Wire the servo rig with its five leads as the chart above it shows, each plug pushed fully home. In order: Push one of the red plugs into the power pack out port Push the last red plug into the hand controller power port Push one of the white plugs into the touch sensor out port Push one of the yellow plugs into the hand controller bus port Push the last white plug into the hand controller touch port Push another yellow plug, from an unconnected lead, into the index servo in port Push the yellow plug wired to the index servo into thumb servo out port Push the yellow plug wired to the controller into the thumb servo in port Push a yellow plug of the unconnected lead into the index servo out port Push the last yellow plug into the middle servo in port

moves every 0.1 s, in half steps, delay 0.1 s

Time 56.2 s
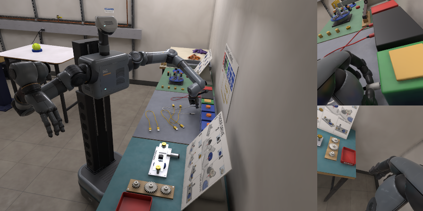C528 R401619425500600500578500438096t517487622i529606623m506607625r482607621e337633486 L578689609529596498514494401001t518467607i525445609m506455563r486457557e525605649

Lt504485493i499514489
Lt504484492i499516488
L504500499
L509500498501494502500
L515498496501490502500
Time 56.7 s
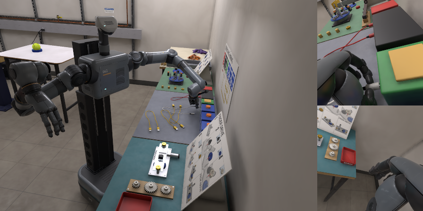C528 R401619425500600500578500438096t517487622i529606623m506607625r482607621e337633486 L579690609529596498514494401000t517466607i525445609m506455563r486457557e525605649

L518498497500490500500
L518498497499490498500
L519498496499492498500
L522500496
L524500495
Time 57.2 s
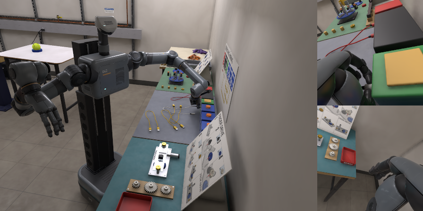C528 R401619425500600500578500438096t517487622i529606623m506607625r482607621e338633486 L581689609528596501523494403000t515465607i525445609m506455563r486457557e527607646

L520500493
Lt506486493i499515490
hold
hold
R503500498 L505498496t503493497i499508495
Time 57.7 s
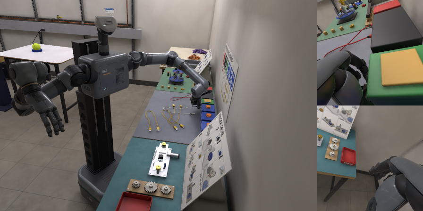C528 R401619425500600500578500438096t517487622i529606623m506607625r482607621e338633486 L582690608528596501523495403000t513464606i525445609m506455563r486457557e527608645

L494498499t501500500i500501500
L490498500t501501500i500499500
R503502500 L488500501t500502500i500499500
L487498502501498502500t500503500i500498499
L486492501t500503500i500498499
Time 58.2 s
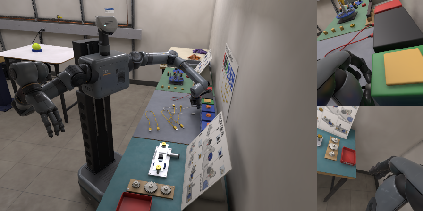C528 R401619425500600500578500438096t517487622i529606623m506607625r482607621e337633486 L580689608529596501523494403001t514466606i525442610m506455563r486457557e527607647

L483478500500500500500t502505500i501493499m500501504r500502504
L478466504t503504501m500502507r500503506
R500498500 L468462507m500502507r500502507
L458460507t502501501i500499501m500500507r500501505
L450456507r500500504
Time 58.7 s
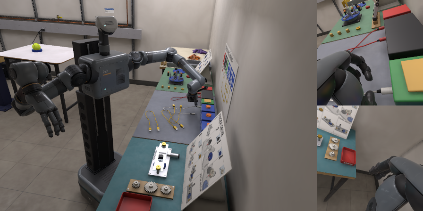C528 R401619425500600500578500438096t517487622i529606623m506607625r482607621e337633486 L574682609529596501523494403009t516471607i526435608m506457570r487459563e524603651

L443454508
R497500500 L443456511m500500502
L446460511
R500500500 L456468508
L466476505
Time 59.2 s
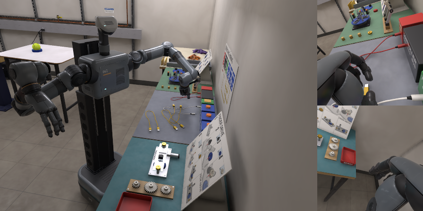C528 R401619425500600500578500438096t517487622i529606623m506607625r482607621e338633486 L559670612529596501523494403009t517472608i526436609m506456575r487459566e518594659

L482488503
L494496502
L500500500
hold
hold
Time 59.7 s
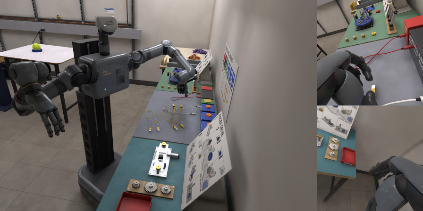C528 R401619425500600500578500438096t517487622i529606623m506607625r482607621e338633486 L555668612528596501523494403009t517471608i526436609m506456575r487459566e516591661

Lt500503504i500496505
Lt499514513i501483514
Lt500527516i503469515
Lt500535510i503468508
Li502477500
Lt501515498
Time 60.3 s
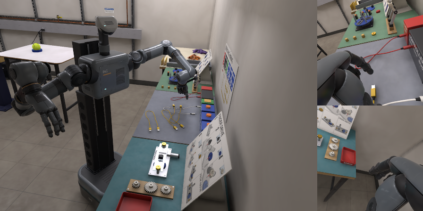C528 R401619425500600500578500438096t517487622i529606623m506607625r482607621e338633486 L555668612528596501523494403050t516497624i528406626m506456575r487459566e516591660

Lt500506498
hold
hold
Lt500501500
hold
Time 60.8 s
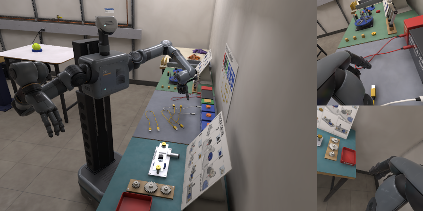C528 R401619425500600500578500438096t517487622i529606623m506607625r482607621e338633486 L555668612528596501523494403070t517513622i529395624m506456575r487459566e516591660

hold
L493496500499492498500t500498500i499504501
L486496501500480497500t500493502i499512501
L484502499502468496500t500488502i498516501
L489512496501458494500t500485501i499513500
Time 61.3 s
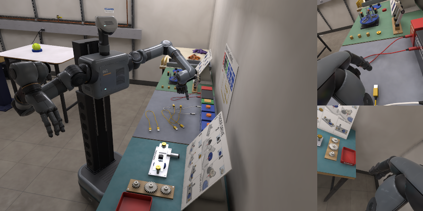C528 R401619425500600500578500438096t517487622i529606623m506607625r482607621e338633486 L553667613530595504533494406063t517509623i528404625m506456575r487459566e516592660

L491518494501450494500t500487500i499512500
L494520495502448493500t500490500i499512500e518518481
L495518496502448493500t500489500i499512500
L495516496502448493500t500487500i499512500
L495516496505446494500i499512500
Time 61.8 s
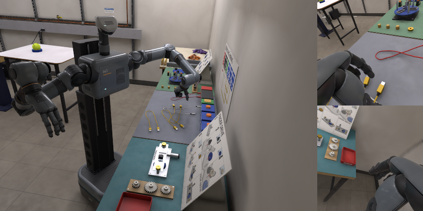C528 R401619425500600500578500438096t517487622i529606623m506607625r482607621e338632486 L551672612530593520572492431033t517490624i526423625m506456575r487459566e521597655

L499516496506446495500t500492500i500505500
L499516496505448496500t500493500i500505500
L499516496504448495500i500501500
L500516497506448495500t500496499i499509498m500500499
L502516499506448495500t500499500i500501500m500500499
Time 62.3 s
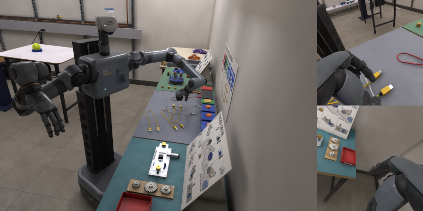C528 R401619425500600500578500438096t517487622i529606623m506607625r482607621e337633486 L551676611520590538596490474017t517478624i525433625m506456575r487459566e524603652

L502518499506448498500t500499500i500501500m500500499
L503520500506448498500t501490498i500507498m500500499r500500499
L503520500506452498500t500498500i500499500m500500501r500500501
L503520500504458499500t500497500i500502500m500500501
L502520499504468499500t499502501i500494502
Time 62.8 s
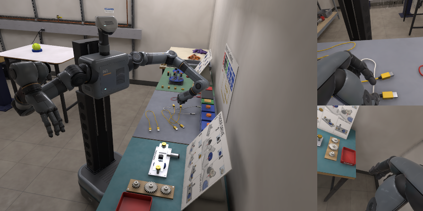C528 R401619425500600500578500438096t517487622i529606623m506607625r482607621e338633486 L550681611500587549597488521008t517472623i525438624m506456574r487459566e525608650

L502522499503480500500i500497501
L502516499
L500506500500498500500
hold
hold
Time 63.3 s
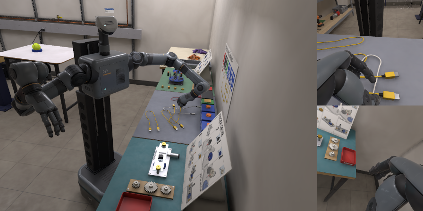C528 R401619425500600500578500438096t517487622i529606623m506607625r482607621e338633486 L551685611493586550593488533011t517473624i525434625m506456575r487459567e525611650

L498506511499504498500
L497512520499508498500
L496516521500512500500
L496516518500514500500
L498518517500512500500
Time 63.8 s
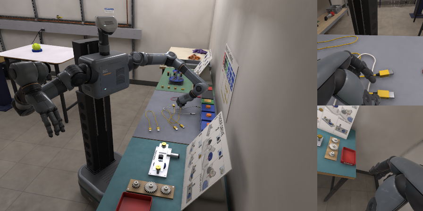C528 R401619425500600500578500438096t517487622i529606623m506607625r482607621e338633486 L550688615497586550596488527011t517473624i525434625m506456575r487459567e524610651

L498520514500510500500
L498522511
L500520507
L500518503
L498514501
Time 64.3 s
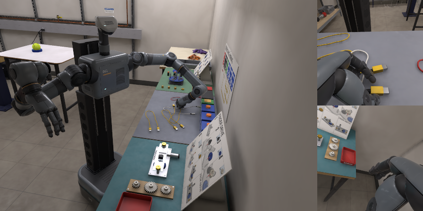C528 R401619425500600500578500438096t517487622i529606623m506607625r482607621e338633486 L550693618500586550597488521011t517473624i525434625m506456575r487459567e524612651

L500508500
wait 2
Li500499500
Lt500497500i500503500
Lt500495500i499505500
Lt500495500
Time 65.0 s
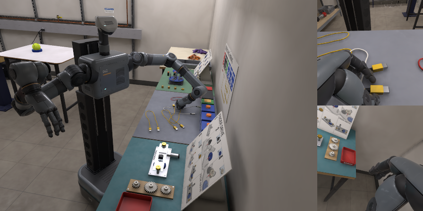C528 R401619425500600500578500438096t517487622i529606623m506607625r482607621e338633486 L550694618500586550597488521010t517472624i525435625m506456575r487459567e524613651

Lt500495500i499506500
Lt500495500i499506500
Lt500495500i499506500
Lt500494498i499507497r500500499
Lt502483494i499516492m500500497r500500497
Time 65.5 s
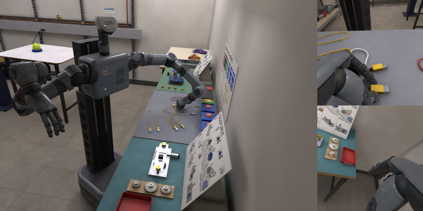C528 R401619425500600500578500438096t517487622i529606623m506607625r482607621e337633486 L550694618500586550597488522003t517468624i524442626m506456575r487459567e524613651

Lt503473489i498525487
Lt503471488i498525487m500500497r500500497
Li498525487m500500497r500500497
Lm500500497r500500497
Lt506473489i498526487m500500497r500500497
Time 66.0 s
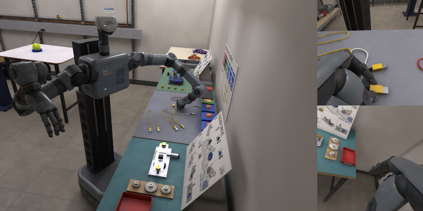C528 R401619425500600500578500438096t517487622i529606623m506607625r482607621e338633486 L550694618500586550597487522000t514466623i524443624m506456571r487459562e524613651

Lm500500497r500500497
L499500498
L500488500m500500497r500499497
L502474499500502500500
L501462502500514500500t508480493i498520491m500500497r500499498
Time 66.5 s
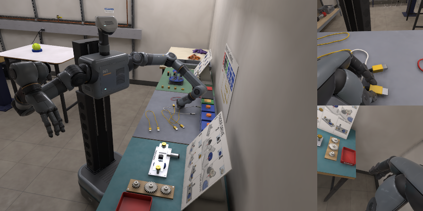C528 R401619425500600500578500438096t517487622i529606623m506607625r482607621e338633486 L550693618500586550597488521000t513466623i524443624m506456566r487459558e524612651

L501458504500526500500t508487496i499512495m500500497r500499498
L503462508500538500500t508488497m500499498r500499499
L506466508501548502500i499512495
L510474513501554502500
L512478516500554500500
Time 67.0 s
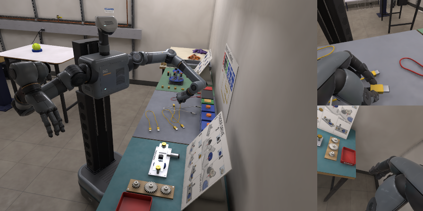C528 R401619425500600500578500438096t517487622i529606623m506607625r482607621e337632486 L551683619516587547599488488002t517467624i524442625m506455563r486457556e523606653

L513484518500554500500t503486495
L516490518500556500500
L520496520502556499500t503486496
L520500520502554499500
L519502518500554500500
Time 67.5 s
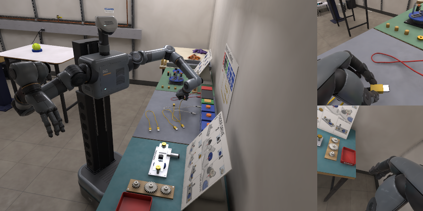C528 R401619425500600500578500438096t517487622i529606623m506607625r482607621e337632486 L557680624538586533579487440002t517467623i524442625m506455563r486457556e521600656

L519504518500554500500
L522508519500554500500t503485495i499514495
L523512518500554500500t503482494i498517493
L525514516500552500500t504479493i499519492
L528514514500546500500t504477491i498522490
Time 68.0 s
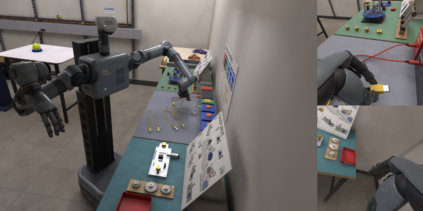C528 R401619425500600500578500438096t517487622i529606623m506607625r482607621e338632486 L563682628549587509539488409002t516467623i524442625m506455563r486457556e515594662

L532516509500534500500t505475490i498524488
L534516505500522500500t506472488i498527486
L534512499500512500500
L533508497
L526502498t506480492i498521490
